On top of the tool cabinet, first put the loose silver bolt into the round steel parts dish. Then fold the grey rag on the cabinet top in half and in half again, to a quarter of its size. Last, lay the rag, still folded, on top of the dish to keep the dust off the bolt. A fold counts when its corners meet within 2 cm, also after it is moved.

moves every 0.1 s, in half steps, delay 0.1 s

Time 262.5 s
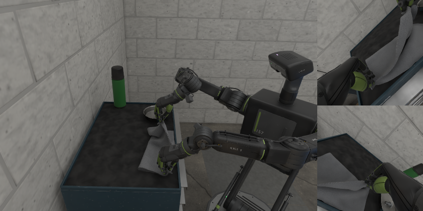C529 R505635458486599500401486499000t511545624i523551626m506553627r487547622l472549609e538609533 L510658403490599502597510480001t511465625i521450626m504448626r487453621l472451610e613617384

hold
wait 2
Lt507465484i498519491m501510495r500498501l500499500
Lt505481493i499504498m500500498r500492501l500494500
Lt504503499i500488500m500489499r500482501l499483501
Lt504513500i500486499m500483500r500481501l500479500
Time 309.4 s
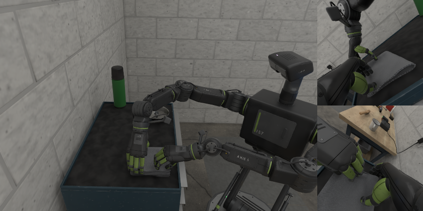C529 R486655407503599514484514402075t515502624i521592625m504592625r488593622l472594608e530610485 L506657406455589504589546493028t515474625i521432626m504432625r488431622l472429609e620629372

Lt500502500
hold
R504496499t500507500i500494500m500495500r500496500l500496502
R502482485 L502488501
R501464475i500494500m500495500r500496500l500496501 L504476501
R507452490496498501500t500503500i500498500m500499500r500492500l500494500 L512464497499498498500
R513448515490498501500t500508500i500496500m500498500r500492500l500493500 L522458490498498494500
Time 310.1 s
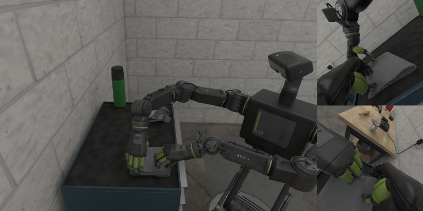C529 R485652405503599514484514402064t515508624i521586625m504587625r488589622l472589609e531609481 L506655407455589504589546493029t515475625i521432626m504432625r488431622l472429609e620628372

R518464547482496503500t500501500i500499500m500498500r500498500l500499500 L537458485499496490500t500499500
R521484567476492503500e490506617 L550464479499494488500
R523494574473492501500 L555468474498494486500
R525496572473492501500l500501500 L554468472499494484500
R526498570473490501500 L554470472499494484500
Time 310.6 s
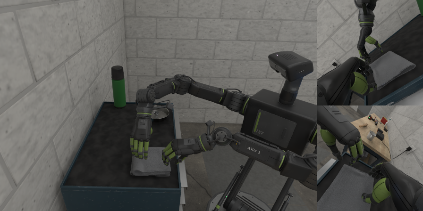C529 R489645416501600497489497401059t515510624i521584625m504585625r488584622l472586609e530608504 L516646402463593501593537497028t515475625i521432626m504432625r488431622l472429609e625620366

R524500568473490501500 L554470472499494484500e526466482
R515506566473492501500 L552470473499496484500
R509512560473492501500 L549470474499498484500
R505518555476492503500 L543474475498500486500
R502516545480494502500 L538476479499500488500
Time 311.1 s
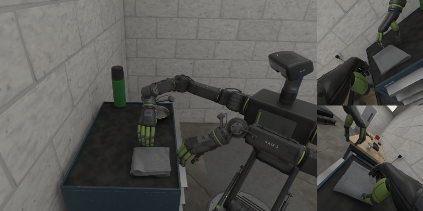C529 R493646433500596472497472404060t515510624i521584625m504585625r488585622l472587609e534620530 L530638395477597500597523501028t515475625i521432626m504432625r488431622l472429609e632613361

R501510527488496501500 L523484487
hold
hold
hold
hold
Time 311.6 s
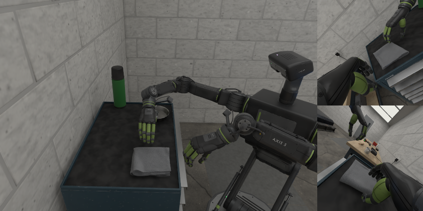C529 R493649439500593462501462407060t515510624i521584625m504585625r488585622l472587609e537624537 L535635392482598500598518501028t515475625i521432626m504432625r488431622l472429609e635610360

L504498501
R504500499t500511500i500489500m500488500r500489500l500488500
R505508495t500506500i500497500m500499500r500494500l500494500
R504514491t501517498i500492499m500497499r500495500l500495500
R504516491t500503500i500495500m500495500r500496500l500497500
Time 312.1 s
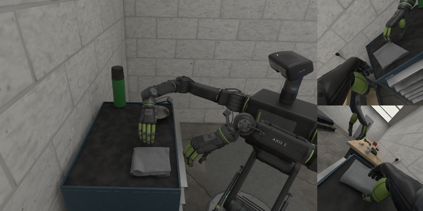C529 R493650438500593463501463407047t515516624i521577625m504578625r488578622l472579609e537624537 L535636392482598499598518501028t515475625i521432626m504432625r488431622l472429609e635610360

R503516495t500502500i500495500m500495500
R503516497t499498501m500496500
R503516497t500505500i500497500
R503516497t501517497i500492499m500496499
R503516497t500502500i500499500m500499500
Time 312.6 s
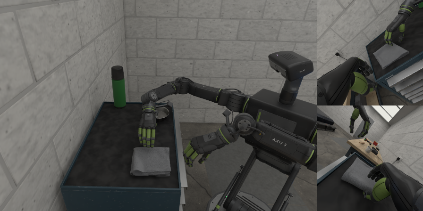C529 R493655437500593463501463407037t515522624i521572625m504575625r488574622l472576609e536625536 L535636392482598499598518501028t515475625i521432626m504432625r488431622l472429609e635610360

R503516497t500494501i500503501m500499501
R503512497i500505501
R504504499
hold
hold
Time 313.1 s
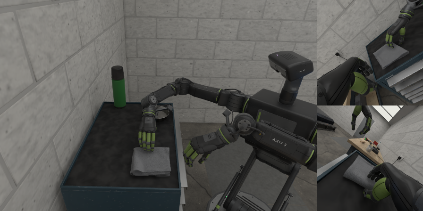C529 R493659436500593463501463407037t515522624i521573626m504573626r488574622l472576609e536626536 L535636392482598499598518501028t515475625i521432626m504432625r488431622l472429609e635610360

hold
hold
R502496499
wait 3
R502498499
hold
R504500499
R504500499
R504500499
hold
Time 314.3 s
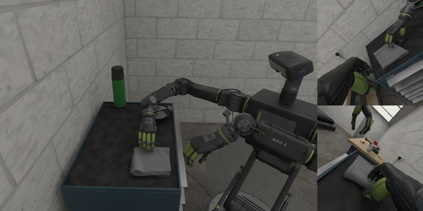C529 R493659436500593463501463407037t515521624i521573626m504573626r488574622l472576609e536626536 L535636392482598499598518501028t515475625i521432626m504432625r488431622l472429609e635610360

hold
R502500499
hold
hold
R504498499
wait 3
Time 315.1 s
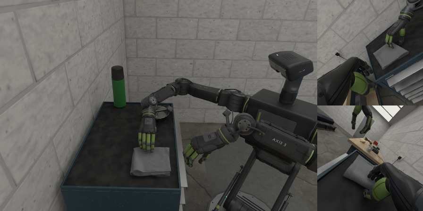C529 R493660436500593463501463407037t515521624i521573626m504573626r488574622l472576609e536626535 L535636392482598499598518501028t515475625i521432626m504432625r488431622l472429609e635610360

hold
hold
R504500499
hold
hold
R502498499t500499500
hold
hold
Rt499499500
hold
hold
hold
R504500499
hold
Rt499498500
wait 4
Rt500504501i500494500m500494500r500494500l500496500
hold
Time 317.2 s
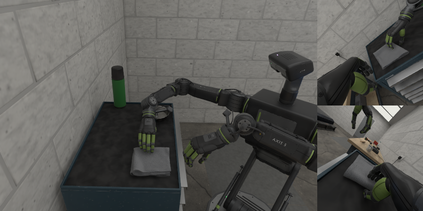C529 R493660435500593463501463407037t515521624i521573626m504573626r488574622l472576609e536627535 L535636392482598499598518501028t515475625i521432626m504432625r488431622l472429609e635610360

Rt500504500i500494500m500494500r500494500l500496500
Rt500506500i500494500m500494500r500494500l500495500
Rt500506500i500494500m500494500r500494500l500495500
Ri500493500m500494500r500494500l500495500
Rt500505499i500493499m500493499r500494500l500494500
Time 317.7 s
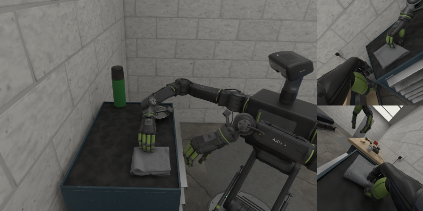C529 R493661435500593463501463407021t515528625i521564626m504564626r488564622l472568609e536627535 L535636392482598499598518501028t515475625i521432626m504432625r488431622l472429609e635610360

R502500499t500506499i500492499m500493499r500494500l500494500
R502500499i500493499m500493499r500494499l500494500
Rt500504500m500494499r500494499l500494500
Rt500504500i500493499m500494499r500494500l500494500
Rt500505500m500493499l500494500
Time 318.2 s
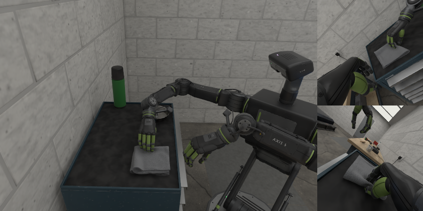C529 R493661435500593462501462407009t515533625i521557626m504557626r488555622l472559610e536627535 L535636392482598499598518501028t515475625i521432626m504432625r488431622l472429609e635610360

Rt500502500i500493499r500495500l501494500
Rt500502499i500497499m500493499r500494499l501494500
Rt500511497i499494498m500496498l500495500
Rt501518495i499491497m500495497
Rt502523493i499488496m500494496
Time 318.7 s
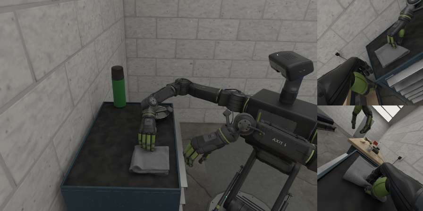C529 R493660435500593462501462407007t515532625i521554626m504554627r488548622l472550610e536627535 L535636392482598499598518501028t515475625i521432626m504432625r488431622l472429609e635610360

hold
Rt502521493i498487495
Ri498487495m501493497r500499500
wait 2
R503490532
R504478565499500498500
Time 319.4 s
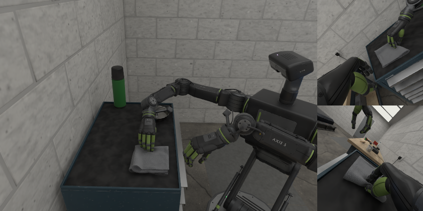C529 R493660436500593462501462407005t515535625i521555627m504554626r487548622l472549610e536627535 L535636392482598499598518501028t515475625i521432626m504432625r488431622l472429609e635610360

R507472581498500499500
R508474581 L504496501500500500500
R510480580496500501500
R510482578496500499500
R510482578496498499500
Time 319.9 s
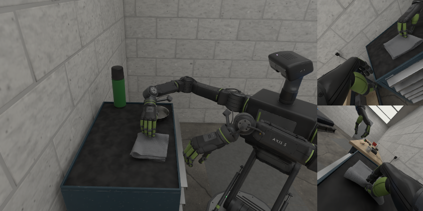C529 R494655457500592460501460408004t515535625i521554627m504554626r487547622l472549610e544629548 L535635392482598500598518501028t515475625i521432626m504432625r488431622l472429609e635610360

R508478581
R510474578498500499500t502521493 L502498501
R509470576
R507470575
R505472576498500501500i499486495m500492496e523514516
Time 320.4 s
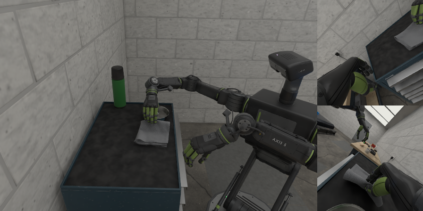C529 R496649478501591458500458409004t515535625i521555627m504554627r487547622l472549610e553631558 L535636392482598500598518501028t515475625i521432626m504432625r488431622l472429609e635611360

R505480577496498501500
R504486580494498500500
R503492582494500500500
R503496582
R504500580498500501500
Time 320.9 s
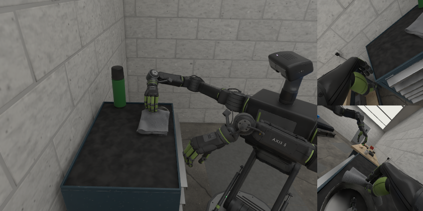C529 R496646500501589454501454411004t515535625i522554627m504554627r487547622l472549610e560634562 L535636392482598500598518501028t515475625i521432626m504432625r488431622l472429609e635611360

R503504576
R503506568
R503504562
R504502551
R503502541
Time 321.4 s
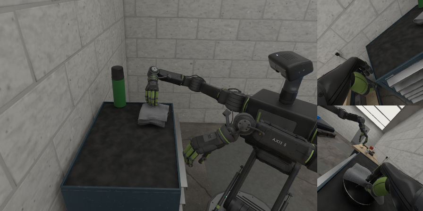C529 R495647518501588453501453412004t515535625i522555627m504554627r487547622l472549610e563635564 L535636392482598500598518501028t515475625i521432626m504432625r488431622l472429609e635611360

R502500522
hold
R504498499
hold
hold
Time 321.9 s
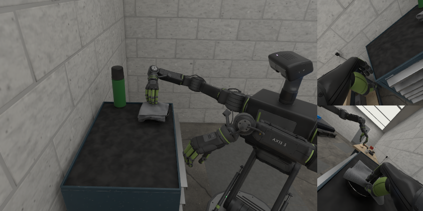C529 R495648522501588453501453412004t515535625i522555627m504554627r487547622l472549610e563635564 L535636392483598500598518501028t515475625i521432626m504432625r488431622l472429609e635611360

hold
hold
hold
R502496501508500500500
R503496503516500499500
R504496505521500500500
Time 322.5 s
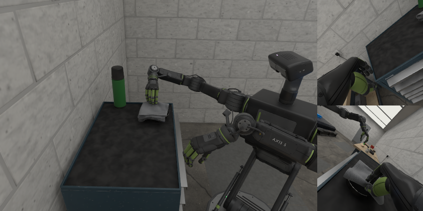C529 R495648523501590457501457410004t515535625i522554627m504554626r487547622l472549610e563635564 L535636392482598500598518501028t515475625i521432626m504432625r488431622l472429609e635611360

R504498505521500500500
R504498505521500500500
R502498506521500500500
R502498506521500500500
R504498505521500500500t502522492
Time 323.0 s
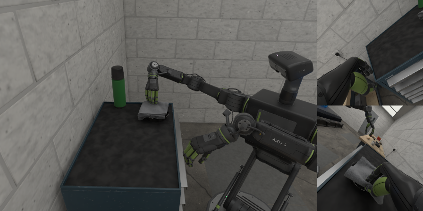C529 R495648525501597475501475403004t515535625i522554627m504553626r487547622l472549610e561633563 L535636392482598500598518501028t515475625i521432626m504432625r488431622l472429609e635611360

R503496503521500500500m501492497
R503498503519500501500
R503498503513500501500
hold
hold
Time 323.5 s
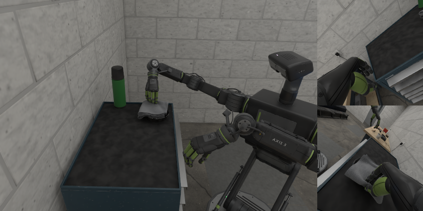C529 R495648527500599490501490401004t515535625i522554627m504553626r488547622l472549610e559632562 L535636392482598500598518501028t515475625i521432626m504432625r488431622l472429609e635611360

hold
R505498495508502500500
R505496488518506499500
R504496484522508498500
R502496487520510498500
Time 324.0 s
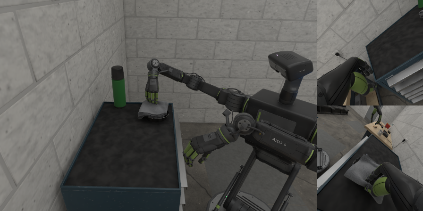C529 R495648526501600498498498400004t515535625i522553627m504553626r488547622l472549610e559631562 L535636392483598500598517501028t515475625i521432626m504432625r488431622l472429609e635611360

R502496487521510500500i498487495
R502496487521508500500
R502496487520508498500
R503496489520508498500
R504496493513506501500
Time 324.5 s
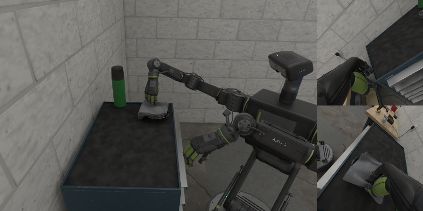C529 R495648523502599517489517402003t514535625i521553626m504553626r488547622l472549610e556630560 L535636392483598500598517501028t515475625i521432626m504432625r488431622l472429609e635611360

R503496497
hold
hold
R505498505492500500500
R507498509484502501500
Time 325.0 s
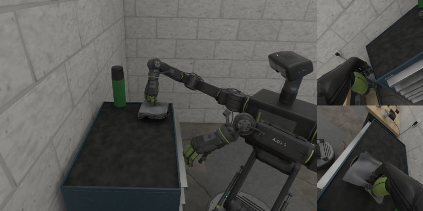C529 R495648523502598520488520403003t514535625i521553626m504553626r488547622l472549610e555630559 L535636392483598500598517501028t515475625i521432626m504432625r488431622l472429609e635611360

R508498514480504504500e521514515 Le495500504
R508500514478502504500
R508500512478502504500
R508500514480502504500
R508500512480502504500
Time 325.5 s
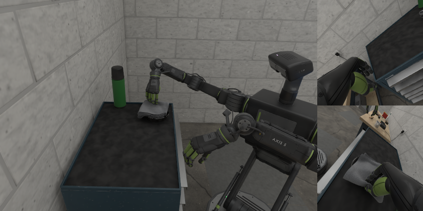C529 R496648525500600501485501401003t514535625i521553626m504553627r488547622l472549610e561633563 L535636392483598500598518501028t515475625i521432626m504432625r488431622l472429609e635611360

R508500512480504504500
R507498509488502501500
hold
hold
hold
hold
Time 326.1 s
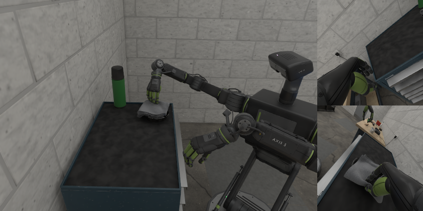C529 R497649527499599490484490402003t514535625i521554627m504554627r488547622l472549610e565634566 L535636392483598500598518501028t515475625i521432626m504432625r488431622l472429609e635611360

R504498499500492500500
R503498497498484501500
R501498498498480501500
R501496498500480500500
R503496497500480500500
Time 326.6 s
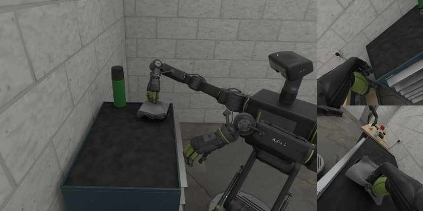C529 R497649527500599489495489401003t515536625i521554627m504553627r488547622l472549610e562634564 L535636392482598500598518501028t515475625i521432626m504432625r488431622l472429609e635611360

R503496497500480500500
R503498497500480500500
R503496497501480502500
R503496497501478502500
R502496499500480500500
